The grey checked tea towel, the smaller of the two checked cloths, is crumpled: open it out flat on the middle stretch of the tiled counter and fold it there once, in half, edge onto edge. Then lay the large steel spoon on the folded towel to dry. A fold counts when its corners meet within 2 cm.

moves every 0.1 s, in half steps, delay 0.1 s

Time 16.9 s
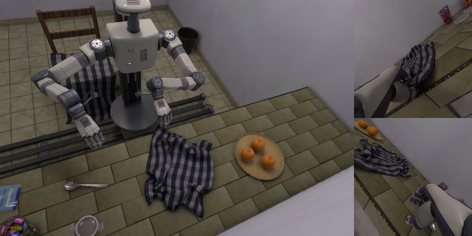C555 R438730370514598485568479429034t515522625i521571625m504572625r488572622l473575609e358721444 L512750411515593468463536586000t514447619i520441625m504438622r488441622l473439609e562741490

L501530494483500493500t505482490
L503526493483500495500t503494496i500511495m500498501r500496500l500496500
L501518494487502496500t501516504i501497499m500493502r500491500l500491500e507508509
L501508494t501530505i501487500m500490503r500488500l500488500
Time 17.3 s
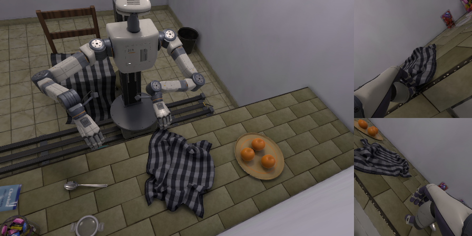C555 R438730370514598485568479429034t515522625i521571625m504572625r488572622l473575609e358721444 L512755409519588456465548581000t514449619i521441625m504436623r488438622l473436609e564745493

L503500495t501533505i500485500r500491500l500491500
L503496495i500489501r500494500l500494500
L503496493t500507500i500496500
L501496494i500500501
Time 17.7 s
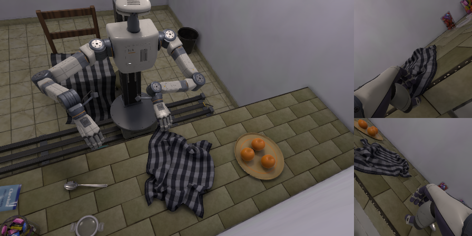C555 R438730370514598485568479429034t515522625i521571625m504572625r488572622l473575609e358721444 L513755408519588455465548580038t515480624i521427625m504428625r488428622l473426609e564745493

L501496496i500501500
L501496496
L501498496
hold
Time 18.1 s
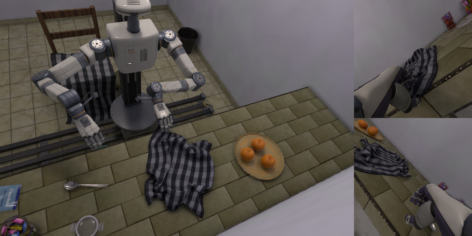C555 R438730370514598485568479429034t515522625i521571625m504572625r488572622l473575609e358721444 L513754407519588456465548580036t515479624i521428625m504428625r488428622l473425609e564744493

L502500498
hold
hold
Li500501500m500502500r500502500
L498502502t500498500i500502500m500501500r500506500l500506500
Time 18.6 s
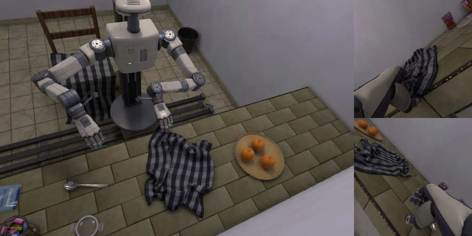C555 R438730370514598485568479429034t515522625i521571625m504572625r488572622l473575609e358721444 L513754407519588456465548580036t515479624i521428625m504428625r488428622l473425609e564744493

L497504505t501490499i500506499m500503499
L497504505t500496501i500504500m500504500r500502500l500504500
L496504503t500497501i500504500m500505500r500502500l500503500
L496504503t499498500i500503500m500504500
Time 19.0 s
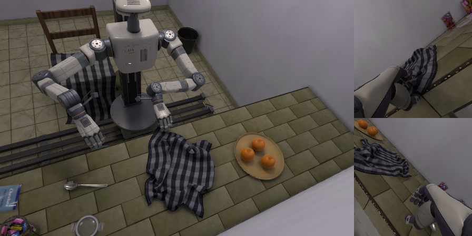C555 R438730370514598485568479429034t515522625i521571625m504572625r488572622l473575609e358721444 L513755408519588455465548580026t516474624i521433625m504433625r488433622l472431610e564745493

L496506503t500493498i500503499m500502499r500505500l500505500
L499504504t501482495i500509498m500504499r500505500l500505500
L499504504t500497501i500503501m500504501r500505500l500505500
L498504502m500503501
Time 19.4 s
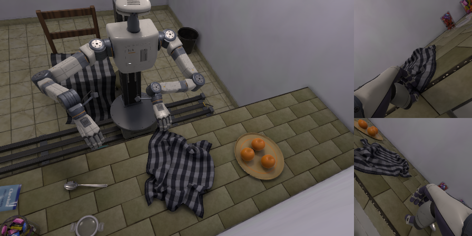C555 R438730370514598485568479429034t515522625i521571625m504572625r488572622l473575609e358721444 L512756408519588455465548580008t516462622i521440624m504437625r488438622l472437610e563745493

L496506503t499504502i500501501m500504500r500504500l500504500
L496506503t500497501i500505500m500505500
L497504505t501494498i500504499m500502499r500505500l500504500
L497504505t500496500i500505500m500504500r500505500l500506500
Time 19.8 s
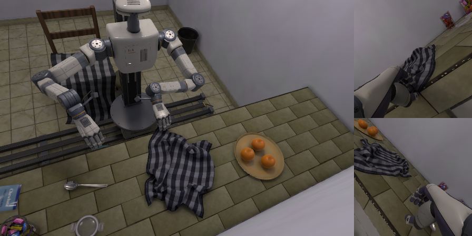C555 R438730370514598485568479429034t515522625i521571625m504572625r488572622l473575609e358721444 L512757409519588455465548580008t515465625i521442626m504441625r488442622l472441610e563746493

L497504505t500496500i500505500m500505500r500506499l500506500
L498504502t499498501m500504500r500506499l501506500
Lt500496500i500506500m500505500r500506500l501506499
Lt500495500i500506499m500505500
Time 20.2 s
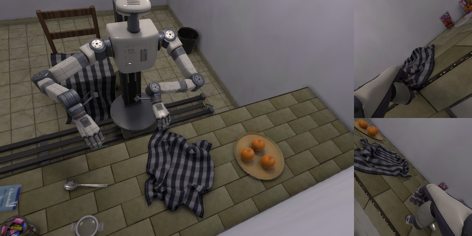C555 R438730370514598485568479429034t515522625i521571625m504572625r488572622l473575609e358721444 L511757409519587455465548580000t515461625i521446626m504445625r488449621l472448610e563746494

Lt500494500i500506499r500503500
Lt500493499i500506498m500502499
Lt501486495i499508497m500505497
Lt503473488i498516493m501509495
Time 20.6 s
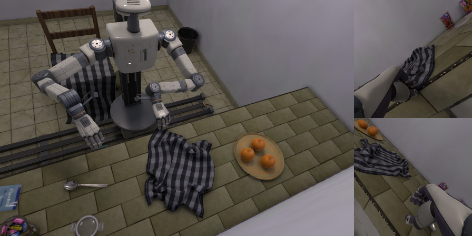C555 R438730370514598485568479429034t515522625i521571625m504572625r488572622l473575609e358721444 L511757409519587455466549580000t515460626i522448626m504446626r488453622l473451609e563746494

Lt505463480i497522490m501513494
hold
hold
Lt505466481
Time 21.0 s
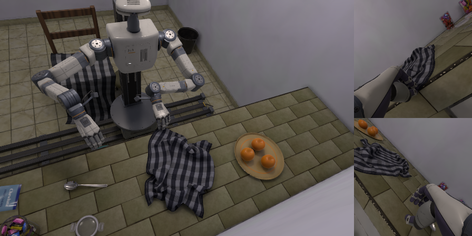C555 R438730370514598485568479429034t515522625i521571625m504572625r488572622l473575609e358721444 L511757410519587455466549580000t514457624i521450626m504447626r488453622l473451609e563746494

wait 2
L500496500502498502500
L502484502507498503500
R502500498 L503466506511500504500
R506500497 L505448509515500506500e502464486
R511504494500496502500 L510430515517500505500e506452485
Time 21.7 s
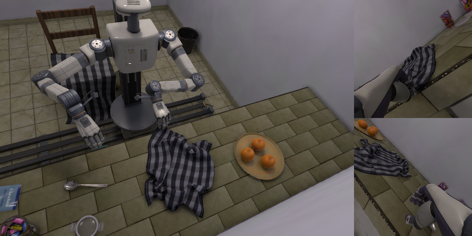C555 R438730370514598485568479429034t515522625i521571625m504572625r488572622l473575609e359721444 L511753411517590460464543583000t513456624i521450626m504448626r488453622l473451609e563743492

R521508491500492502500 L519418517517502505500e510446488
R530512483503488504500 L528410522513504506500
R537514480503486506500 L534404523511506504500
R543514477505486505500 L536398525509508503500
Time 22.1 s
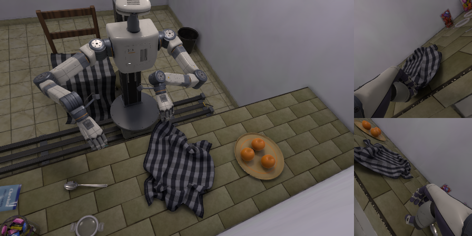C555 R442731368513598487571481433034t515522625i521571625m504572625r488572622l473575609e362722441 L514738414513594469464533587000t513456624i521450626m504448626r488453622l473451609e565735490

R545516477505484505500 L539398526506508501500
R545516475503484506500 L540398526504508501500e524440510
R545516477503484506500 L540398526506506501500e529426516
R545516477503484508500 L540398524506506501500
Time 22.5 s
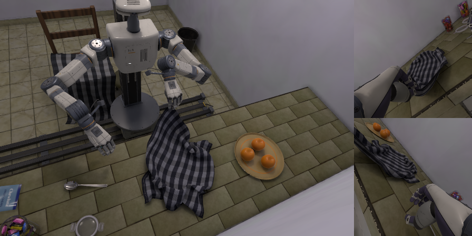C555 R452735363510599492580487442034t515522625i521571625m504572625r488572622l473575609e376722433 L523714420510596473469528591000t513455624i521450626m504448626r488453622l473451609e571719492

R547516475503484508500e561490474 L539396526507508503500e534398535
R545516475505484505500 L539400526507508503500e536392547
R545514477505484505500 L541398528504506501500e525406543
R539514480503486506500 L534412523504506501500e511434531
